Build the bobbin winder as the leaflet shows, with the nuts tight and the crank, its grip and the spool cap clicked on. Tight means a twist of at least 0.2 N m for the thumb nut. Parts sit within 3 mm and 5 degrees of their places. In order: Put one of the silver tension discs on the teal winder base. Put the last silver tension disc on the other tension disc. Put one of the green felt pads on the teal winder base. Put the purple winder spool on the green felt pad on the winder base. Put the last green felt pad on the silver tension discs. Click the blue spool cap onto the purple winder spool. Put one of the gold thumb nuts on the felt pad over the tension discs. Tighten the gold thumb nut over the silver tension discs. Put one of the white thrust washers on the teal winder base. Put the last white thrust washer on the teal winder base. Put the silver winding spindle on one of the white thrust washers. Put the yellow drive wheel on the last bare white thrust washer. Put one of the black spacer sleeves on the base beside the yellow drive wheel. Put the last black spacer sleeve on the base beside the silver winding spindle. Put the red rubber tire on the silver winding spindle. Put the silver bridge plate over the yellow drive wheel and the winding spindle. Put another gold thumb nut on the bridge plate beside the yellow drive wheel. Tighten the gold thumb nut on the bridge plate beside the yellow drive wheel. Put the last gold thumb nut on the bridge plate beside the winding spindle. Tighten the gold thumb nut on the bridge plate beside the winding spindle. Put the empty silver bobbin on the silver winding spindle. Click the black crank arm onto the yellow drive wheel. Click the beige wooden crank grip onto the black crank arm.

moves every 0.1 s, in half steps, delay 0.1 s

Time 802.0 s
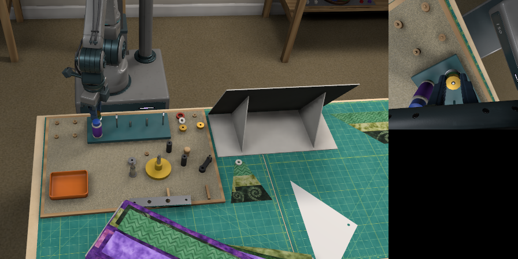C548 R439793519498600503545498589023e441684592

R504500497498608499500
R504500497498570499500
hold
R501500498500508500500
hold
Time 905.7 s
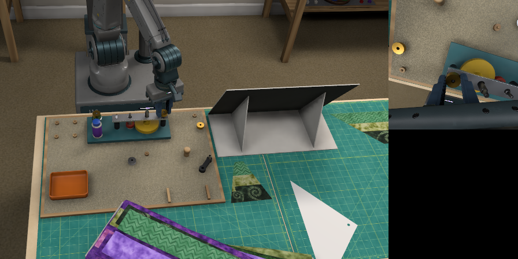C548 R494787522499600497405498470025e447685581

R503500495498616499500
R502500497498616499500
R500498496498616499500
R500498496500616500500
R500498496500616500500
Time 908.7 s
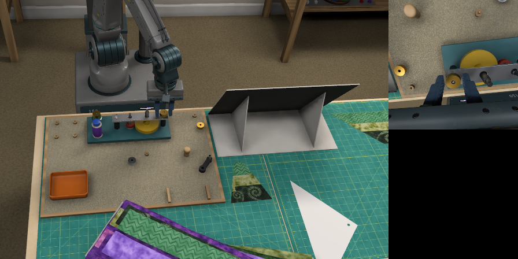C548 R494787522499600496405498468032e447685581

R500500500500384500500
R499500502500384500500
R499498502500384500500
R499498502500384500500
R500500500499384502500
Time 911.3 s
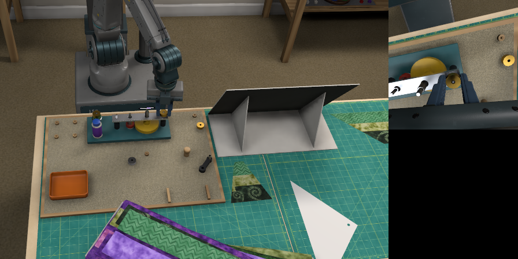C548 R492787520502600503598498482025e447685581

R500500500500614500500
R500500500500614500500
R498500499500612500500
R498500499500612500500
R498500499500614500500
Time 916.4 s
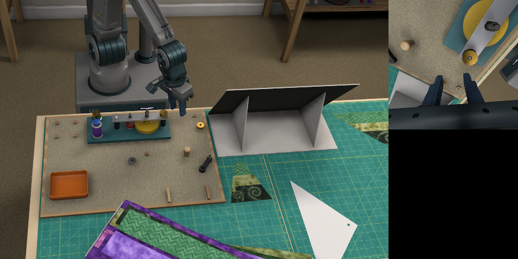C548 R508784522513599498422511562035e447685581

R526506503484410491505
R526508503482410492500
R527508501480412491497
R527508501478414490500
R524508502478414490500
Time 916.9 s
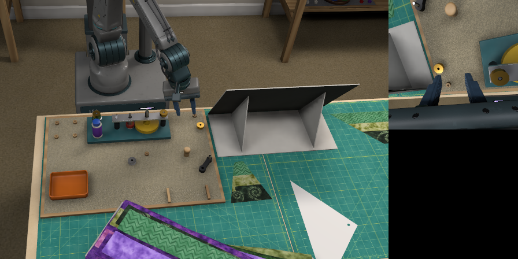C548 R514786523523597496404522483038e449685579

R524508502477412492500
R525506500474412492500
R527506501473414492500
R528508504471416491504
R528512504469416490500
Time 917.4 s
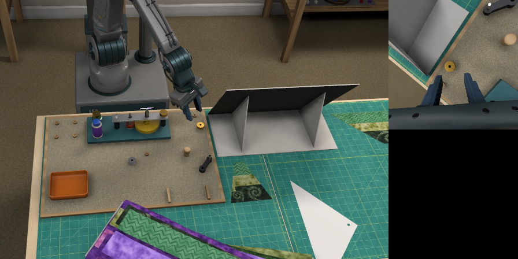C548 R520788524533594497448516416038e450685576

R525516505471420491500
R517524503478442494500
R508530502488468498500
R502522501494488499500
R500508500498496499500
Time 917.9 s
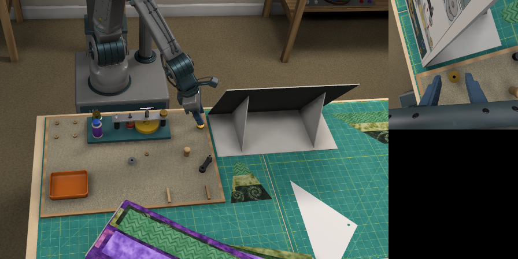C548 R524793524540592498496500400042e451686572

R500500500500500500503
hold
R500500500500500500495
hold
hold
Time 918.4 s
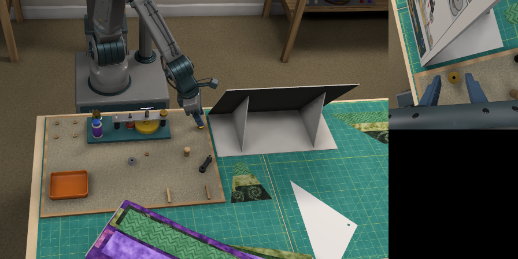C548 R524794524540592498497499400040e452687571

hold
R500516500
R500532500
R500540500
R500534500
R501522498
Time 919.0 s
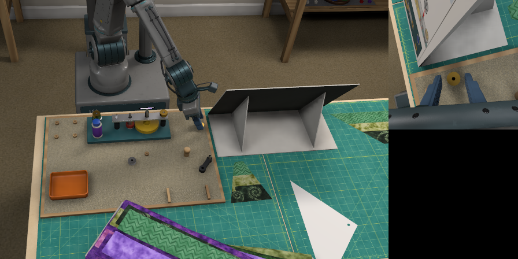C548 R524801524540592498497499400040e454688566

R501512498
hold
hold
hold
R500500500500500500477
hold
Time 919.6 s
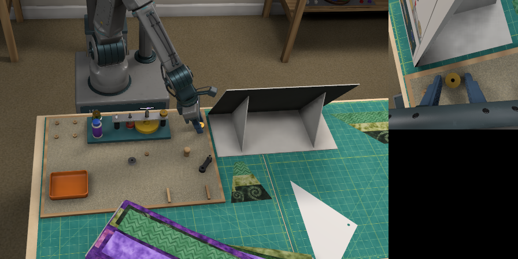C548 R524803524540592498497499400040e454688565

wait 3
R500500500500500500492
hold
hold
R499476502
R496450500
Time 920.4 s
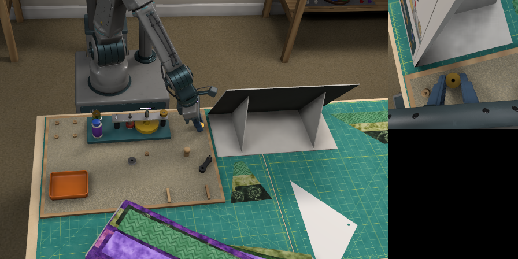C548 R524803524540592498497499400024e454688565

R484424496
R468414491
R439428491
R409448490500498500500
R390462488
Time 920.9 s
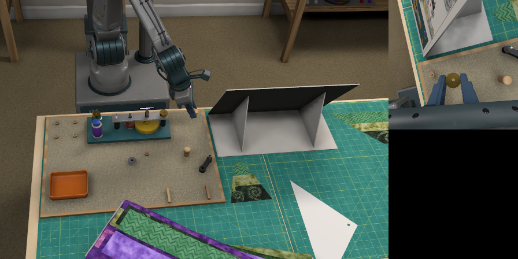C548 R515784523540592498497498400024e448685579

R383464487
R379466487502498501500
R375470485
R375472482500498500500
R376474480499498502500
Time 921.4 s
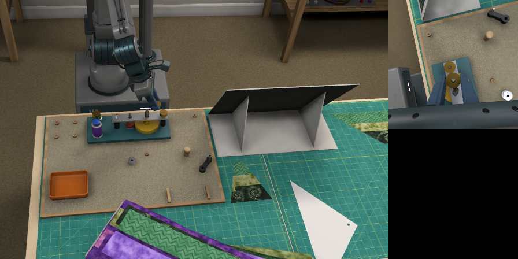C548 R483775519541591499499499400024e442684594

R382476482
R391484485502498501500
R418514491502498501500
R447546496
R474558497
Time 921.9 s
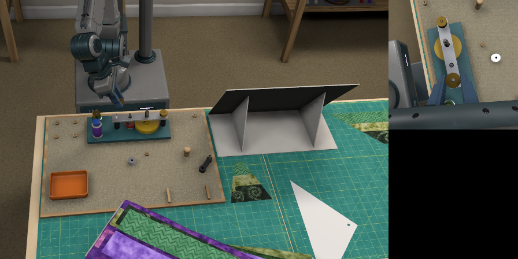C548 R456775515541591499501499400024e440684594

R490548501
R497526501
hold
hold
hold
R501504498
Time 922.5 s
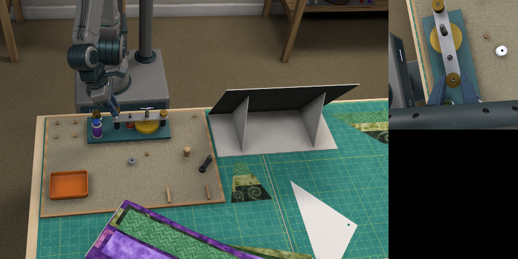C548 R455781515540592499501499400024e440684591

R501510498
R501510498
R502506501
R499504502
R497504501
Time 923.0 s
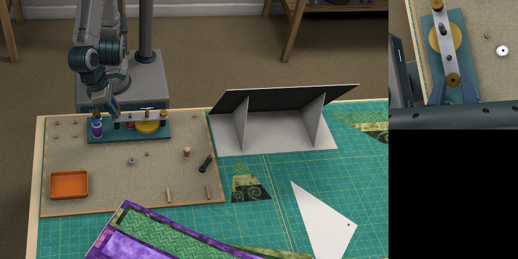C548 R455783515540592499501499400024e440684589

R498504499
R501504498
R503504499
R502504501
R500504500
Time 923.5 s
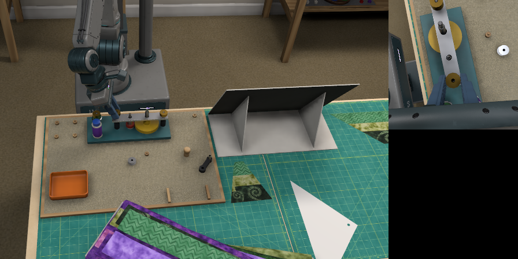C548 R455784515540592499501499400024e440684589

R498504499
hold
hold
hold
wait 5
R500506500e489500499
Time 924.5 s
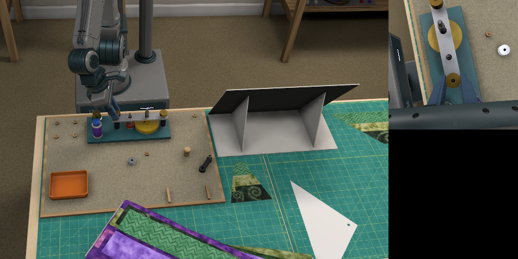C548 R455785515540592500501499400024e440684588

R500512500
hold
R500504500500508500500
R500504500499546502500
R498504499499586502500
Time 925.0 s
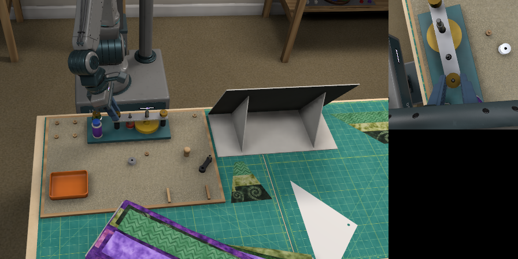C548 R455786515540592494488499401024e438684591

R498504499500606500500
R500504500500608500500
R499504502500604500500
R499504502501600498500
R499502502501596498500
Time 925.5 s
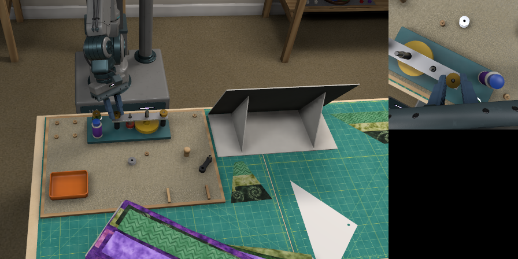C548 R456786516521591465417498444023e438685606

R499502502501592498500
R501502503501590498500e568508513
R501502503501588498500
R501502503501586498500e559506489
R501504503501586498500e541502477
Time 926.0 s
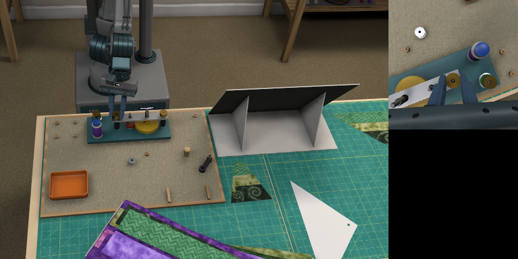C548 R457786515489591461403498523023e453687612

R501504503501586498500
R501504503501588498500
R500504504499584497500
R500502504499578497500
R501502503501576498500
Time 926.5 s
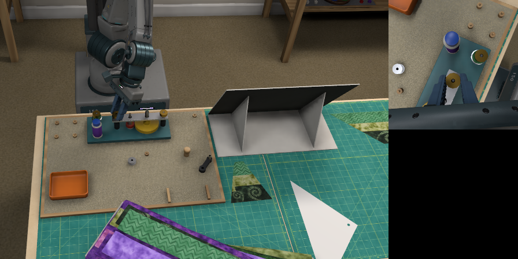C548 R457786514465591479446499584023e464688604

R501502503501580498500e545510449
R501502503498588499500
R501502503500594500500
R501502503500604500500
R501502503500610500500
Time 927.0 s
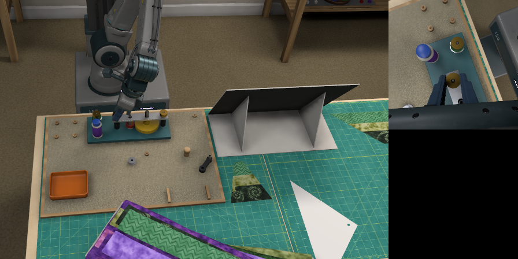C548 R456786514463592514532499595023e482693587

R501502503500612500500e569544431
R502504501499598502500
R502504501499558502500
hold
R502502501500502500500
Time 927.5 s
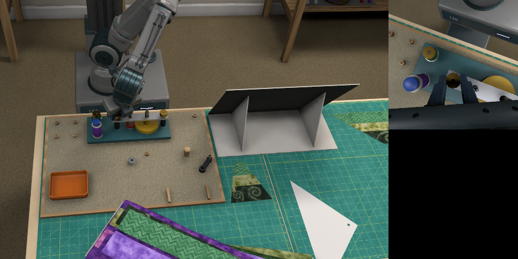C548 R456787514479591534584499554023e493701575

hold
hold
R502504501500498500514
R502504501500498500509
hold
hold
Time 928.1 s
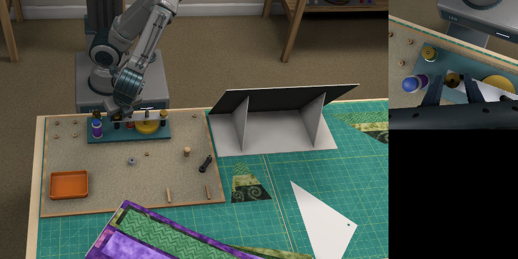C548 R456787514479591535584499554032e493701575

R498498499498486499500
R498498499496444495500e461468540
R498498499493404492500
R497498498492386489500
R497500496493386487500e383446561
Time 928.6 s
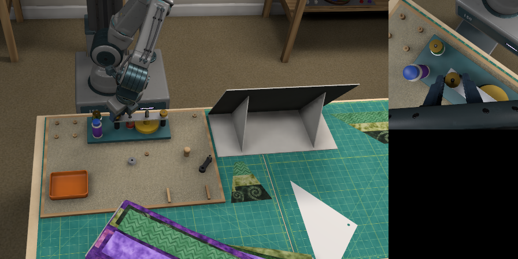C548 R456787514470594519549498587032e481693587

R500502496498392487500e395460549
R499500497501398487500
R503500499504396489500e441486536
R502500501506390490500
R502500501508386491500
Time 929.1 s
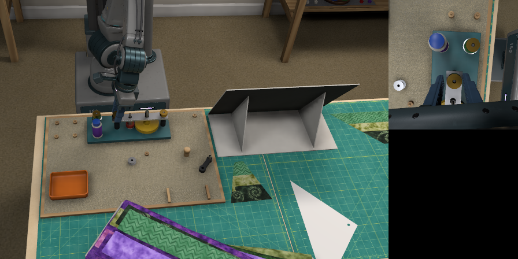C548 R457787514478597491454498589032e459686597

R502500501510384490500
R500500500513384493500
R500498500514384496500
R502498501514384499500
R501500503512384502500
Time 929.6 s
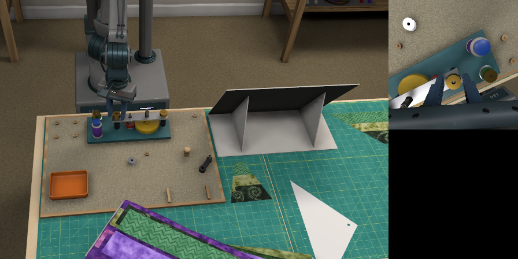C548 R457786515496599487401498514032e450685596

R499500502511384504500
R500500500509384505500
R500500500506384506500
R499500502503384504500
R500500500500386500500
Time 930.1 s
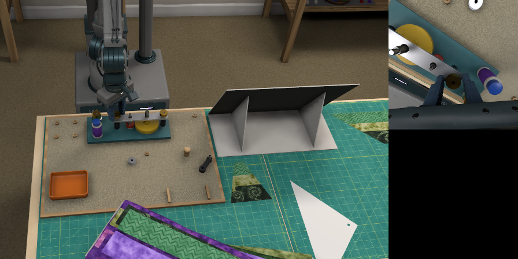C548 R455786516501600497449498414032e445684590

R500500500500386500500
R500500500500384500500
R500500500500384500500
R500500500500384500500
R500498500500384500500
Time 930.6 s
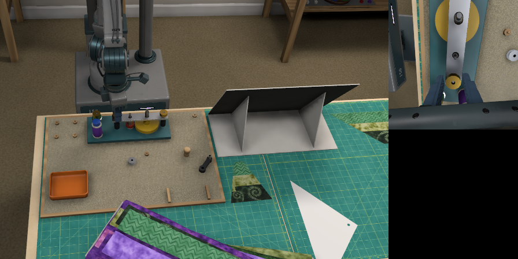C548 R455786515503600500549498413032e444684590

R499498502500384500500
R498500499500390500500
R498502499500428500500
R500500500500470500500
hold
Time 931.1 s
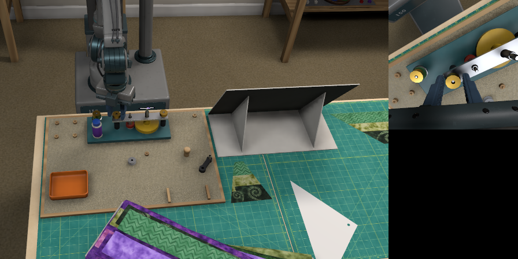C548 R455786514502600503597499478032e443684590

hold
R501500498500502500483
hold
R500500500
hold
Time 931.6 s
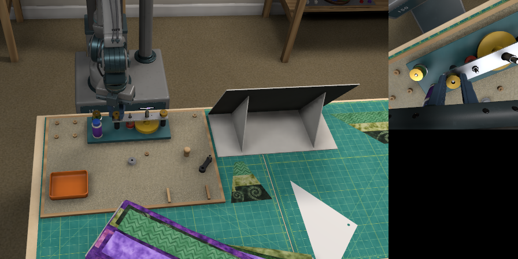C548 R455786514502600503598499480023e443684590

R500500500500506500500
R500500500500542500500e508500502
R500500500500586500500
R500502500500610500500
R501502498500614500500
R501502498500616500500
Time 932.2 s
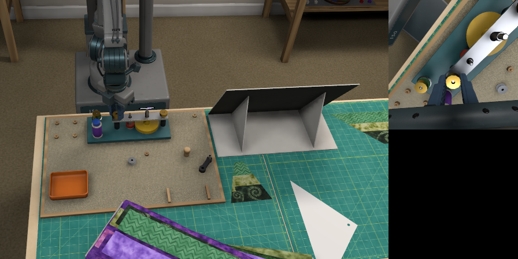C548 R455786515503600501568498427023e445684590

R501502498500616500500
R501502498500616500500
R500502500500616500500
R501502498500616500500
R501502498500616500500
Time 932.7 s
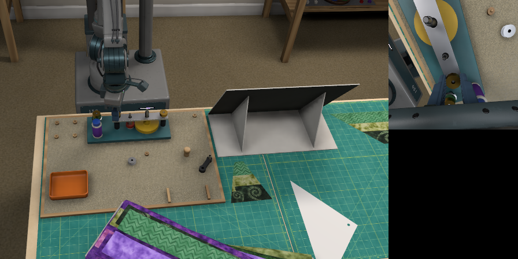C548 R455786516502600498469498405023e445684590

R501502498500616500500
R503502499500616500500
R503502499500616500500e509500500
R501502498500616500500
R501502498500616500500
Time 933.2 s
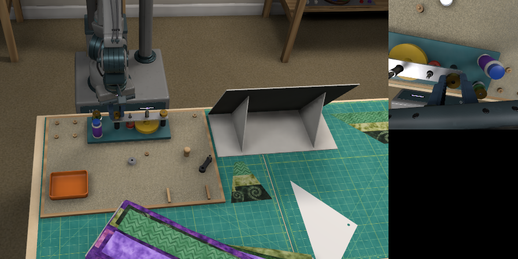C548 R456786516499600497402498480023e446684590

R501502498500614500500
R501502498500614500500
R501500498500616500500
R501500498500616500500
R501500498500616500500
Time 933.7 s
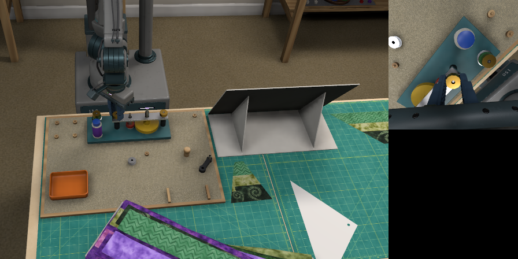C548 R457786515497600499427498568023e447684590

R501500498500616500500e510502499
R501500498500616500500
R501500498500616500500
R501500498500616500500
R501500498500616500500
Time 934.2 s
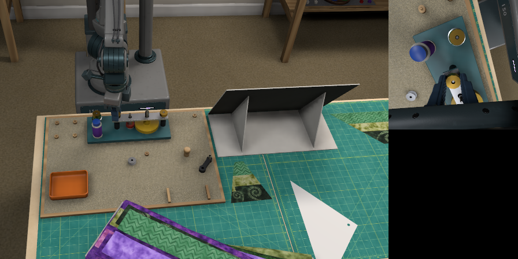C548 R457786514497600502524498597023e449684591

R501500498500610500500e513502501
R501500498500572500500
R501500498500530500500
hold
hold
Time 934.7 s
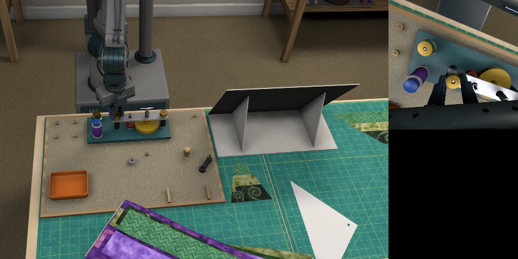C548 R456786513500600504584498555023e452685591

R501500498500498500514
R499500497500498500509
hold
hold
R499500502500494500500
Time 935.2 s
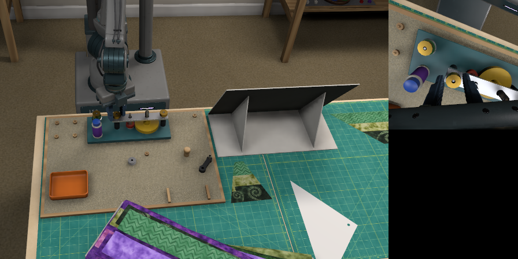C548 R456786513500600504583498555032e451685591

R502500501500458500500
R503500499500414500500
R501500498500390500500
R500500500500386500500
R500500500500384500500
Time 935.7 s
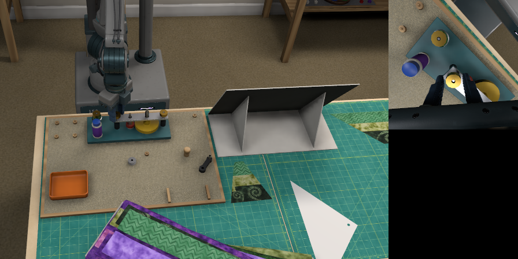C548 R457787513498600503536498593032e449684591

R500500500500384500500
R500500500500384500500
R501502503500384500500
R499502502502384501500
R500500500502384501500
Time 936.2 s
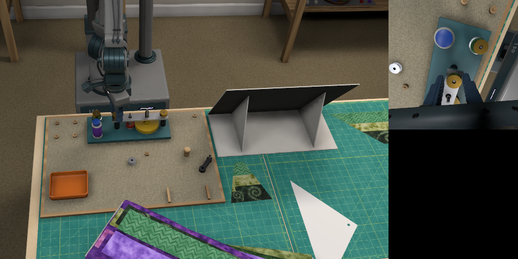C548 R457787515497600499436499577032e447684590

R500500500500384500500
R500498500500386500500
R498498499500386500500
R498500499500384500500
R500500500500384500500
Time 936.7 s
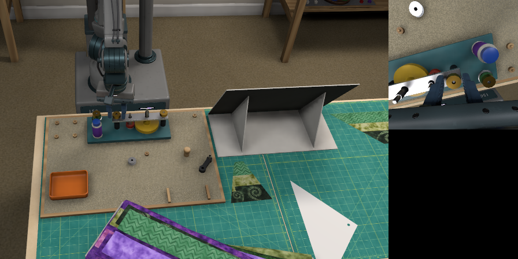C548 R456787515499600497402498482032e445684590

R502500501500384500500
R500498500500384500500
R500498500500384500500
R502498501500384500500
R500500500500386500500e504500500
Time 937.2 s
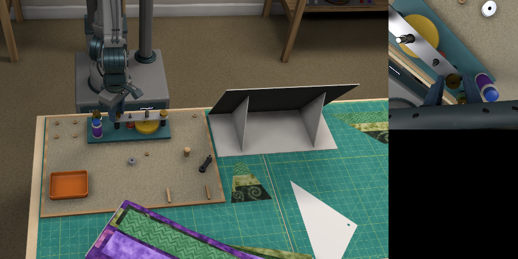C548 R455786516502600497458498409032e445684590

R499500502500386500500
R499500502500384500500
R500500500500384500500
R498500499500384500500
R498500499498384499500
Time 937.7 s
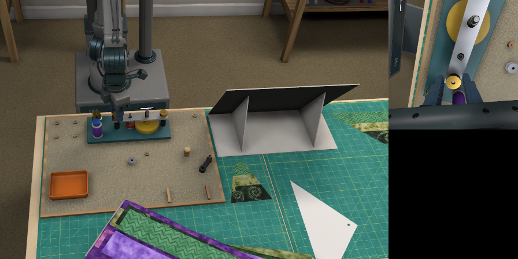C548 R455786514504600501566499425032e444684590

R499500502498390499500
R499500502500426500500
R500500500
hold
hold
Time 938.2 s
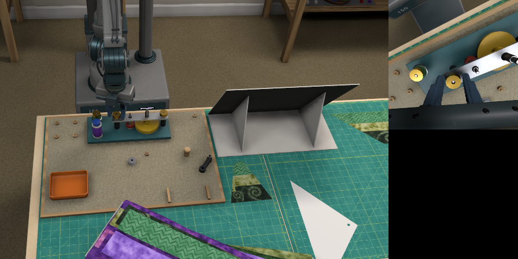C548 R455786514502600503598498480032e444684590

R500500500500500500483
hold
hold
hold
R500500500500506500500
R500500500500542500500
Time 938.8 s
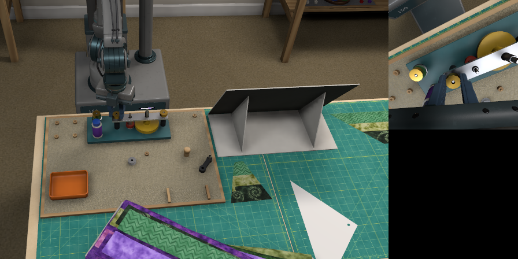C548 R455786514502600503598498480023e444684590

R500500500500586500500
R500500500500610500500
R500500500500614500500
R500500500500616500500
R502500501500616500500
